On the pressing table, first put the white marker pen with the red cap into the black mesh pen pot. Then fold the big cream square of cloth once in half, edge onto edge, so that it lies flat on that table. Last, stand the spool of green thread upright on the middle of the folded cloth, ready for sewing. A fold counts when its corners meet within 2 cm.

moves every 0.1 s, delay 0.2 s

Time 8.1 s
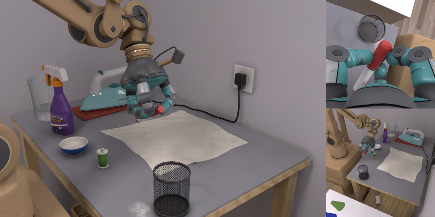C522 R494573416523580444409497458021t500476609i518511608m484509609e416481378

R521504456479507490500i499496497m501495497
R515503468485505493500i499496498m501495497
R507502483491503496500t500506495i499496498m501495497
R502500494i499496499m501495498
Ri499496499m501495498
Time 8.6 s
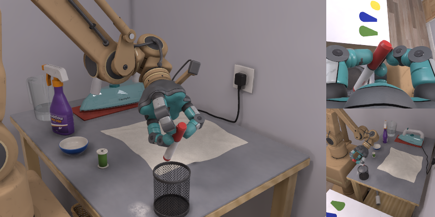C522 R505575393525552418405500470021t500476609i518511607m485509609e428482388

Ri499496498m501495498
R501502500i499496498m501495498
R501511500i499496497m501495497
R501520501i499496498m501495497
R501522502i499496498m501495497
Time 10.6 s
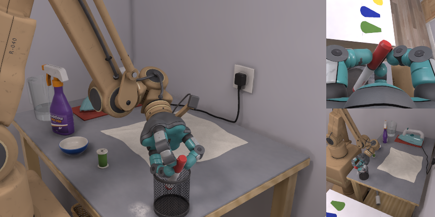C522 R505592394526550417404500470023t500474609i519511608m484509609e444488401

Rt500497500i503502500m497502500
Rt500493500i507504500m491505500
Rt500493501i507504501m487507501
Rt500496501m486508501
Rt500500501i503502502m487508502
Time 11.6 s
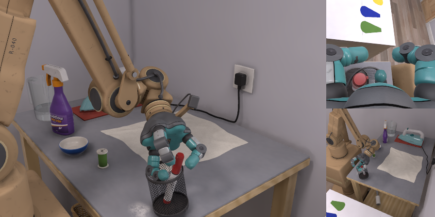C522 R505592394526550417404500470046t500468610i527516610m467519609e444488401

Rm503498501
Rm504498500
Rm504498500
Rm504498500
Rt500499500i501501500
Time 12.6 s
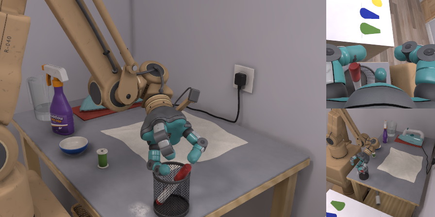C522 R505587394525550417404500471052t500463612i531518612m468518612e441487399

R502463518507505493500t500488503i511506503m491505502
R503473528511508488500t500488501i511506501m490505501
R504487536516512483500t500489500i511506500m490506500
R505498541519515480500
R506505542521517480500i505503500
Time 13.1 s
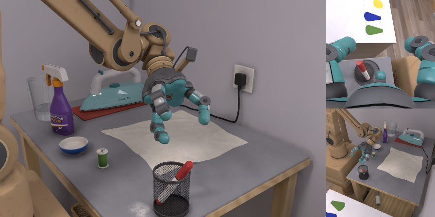C522 R506570403525557422403515480086t500446620i546527619m454527620e427482388

R506509543521519482500t500498500i502501500
R505510542521521484500m499501500
R505511543521522485500
R505511543521523485500
R505510542521524487500
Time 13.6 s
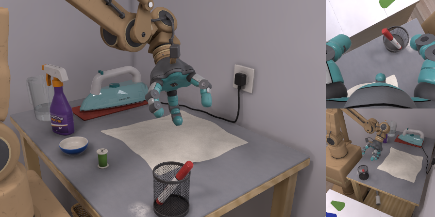C522 R508573425523575438414546524099t500440619i552530619m448530619e430483392

R506510542520525488500
R506511542520526490500
R506513542520527491500
R505516541519528493500
R505519539518529495500
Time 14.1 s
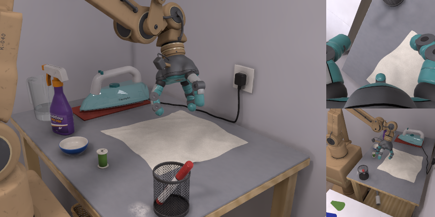C522 R511579447518589458447545572099t500440619i552530619m448530619e435485399

R506523537518530496500
R507526534518531497500
R506530531517532499500
R506533529516532501500
R506535527515531503500
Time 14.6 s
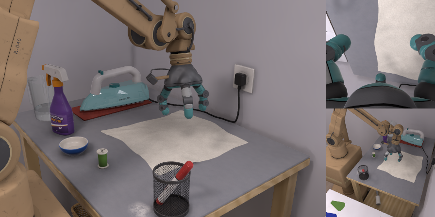C522 R514590467509598481498520598099t500440619i552530619m448530619e443490407

R506535525513529503500
R505531522509521503500
R504525516505510502500
R503515510
R501506504
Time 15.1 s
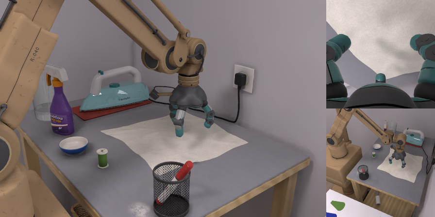C522 R516607480500600499543501590099t500440619i552530619m448530619e453498416

hold
hold
R500501500
R500510500
R500520499
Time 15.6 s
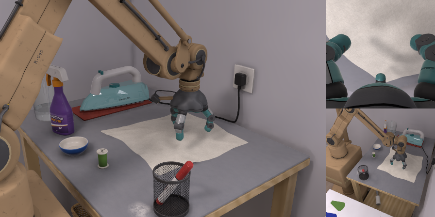C522 R517610482500600500544500590099t500440619i552530619m448530619e456500419

R500523500
R500520500
R499514500
R500510499
R500505499
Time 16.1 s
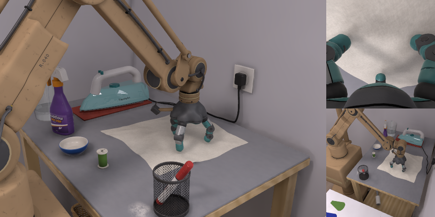C522 R517620482500600500544500590099t500440619i552530619m448530619e459504422

R500502500
hold
hold
R506502495499499500500m500500501
R513502488499498500500i500500501
R521502480499497500500
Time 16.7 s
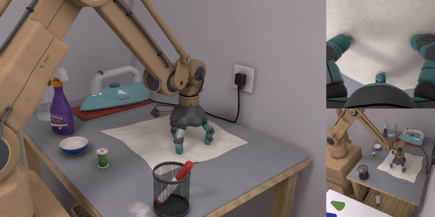C522 R517621481500600501544499590100t500440619i552530619m448530619e460505423

R526502476500497500500
R528502473500497501500
R529502472499496501500i497498500
R529502472499496500500i498499500
R529502472499496500500m499501500
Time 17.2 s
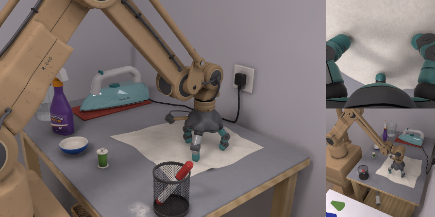C522 R529621470500600501539499592100t500440619i553531620m448530620e464505418

R529502472499496500500
R529502473499496500500
R528502474499496500500i498499500
R525502476499497500500
R520502480499498500500
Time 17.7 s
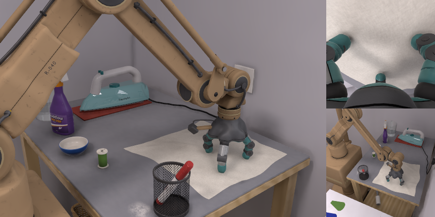C522 R544621456500600501531499595100t500440619i553531620m448530620e471507413

R515502486499498500500
R509502492
hold
hold
Ri498499501
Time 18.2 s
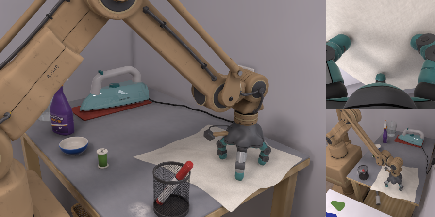C522 R551621449500600501528499596100t500440619i552530619m447530619e475509409

R500501500t500502500i497498500m501499500
R500498500t500506500i495497500m505497500
R500493500t500509500i492495500m508496500
R500486499t500511500i491495500m510494500
R500481498500501501500t500511499i490494499m510494499
R500479491502505503500t500511495i490494495m510494496
R500479483505510505500t500512493i490494494m510494494
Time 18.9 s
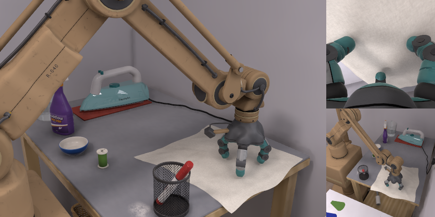C522 R552618449500600500528500596085t500448619i546527619m454527619e474508408

R500482475509519510500t500511491i490494492m510494492
R501488471512527514500t500505496i495497496m505497496
R502493468514530517500t500504497i495497496m504497496
R501495467514530518500t500504498i495497498m505497498
R500496467514529519500t500509495i488493494m512493494
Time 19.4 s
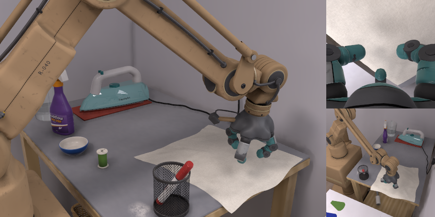C522 R552609440488598513552495585053t500464611i532519612m467519612e473504400

R500498467514527519500t500500499i500500499m501500500
R500499467514526519500i502501500m499501500
R499500467515525519500
R497502468515523519500t500498501
R495506469515522519500
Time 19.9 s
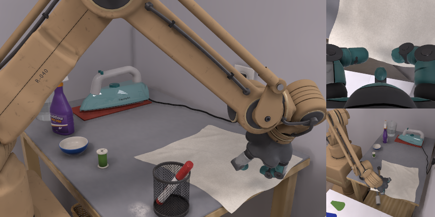C522 R552607423473584547589502546043t500467609i527516609m473516610e479506386

R492510471515520519500
R488514473515518519500
R485518477515517519500m499500499
R483520482515515518500
R482522486513511514500
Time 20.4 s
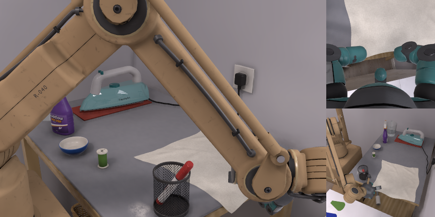C522 R548611407473557578595527513047t500466610i529517610m471517610e486514372

R482523489510508510500
R485519492505504506500
R489513495
R494507498
hold
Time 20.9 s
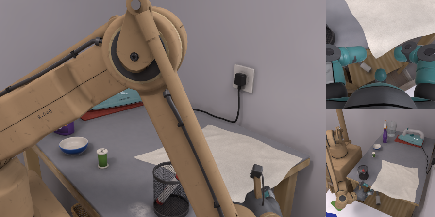C522 R540622400479534592588547502048t500466610i529517610m470517609e494526362

hold
hold
R500502509
R499504517
R498503520
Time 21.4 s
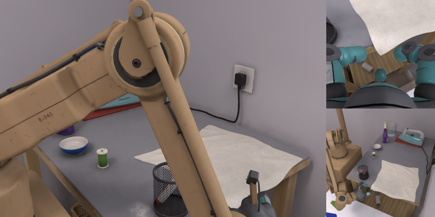C522 R538624400479534592588547503048t500466610i529517610m470517609e494527362

R496501518
R496500515
R497500512
R499500507
hold
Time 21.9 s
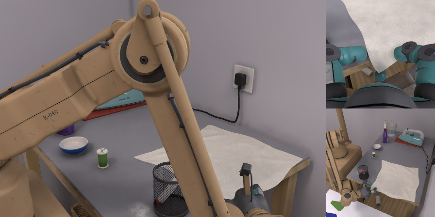C522 R537625409479534591588547503048t500466610i529517610m470517609e495528367

hold
R499499500t500502500i498499500m502499500
Rt500505500i496497500m504498500
R500498500
Rt500505500i495497500m504498500
R500498500t500505500i495497500m504498500
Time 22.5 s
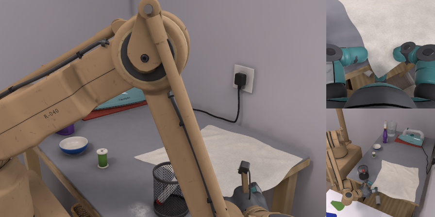C522 R537625410479534592588547503043t500468610i527516610m472516609e495527368

Rt500505500i495497500m504498500
Rt500505500i495497500m504498500
R500499500t500505500i495497500m504498500
R500498500t500505500i494497501m504498500
Rt500505500i494497502m504498500
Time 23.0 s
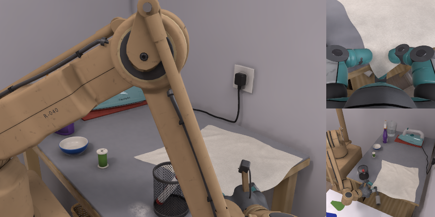C522 R537624410479534592588547503029t500475610i521512610m477513610e495527368

Rt500505500i494496501m505497501
Rt500505500i495497500m505497503
Rt500505500i496497499m506497502
Rt500505500m506497500
Rt500505500i496498498m505497499
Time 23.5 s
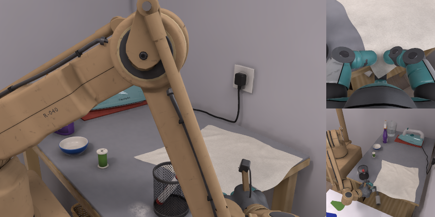C522 R537624410479534592588547503014t500483610i514508612m483510612e495527368

Rt500505499
Rt500505499i496498498m503498499
Rt500504498i497498498m503498498
Rt500504498i497498498m504498498
Rt500504498i496498498
hold
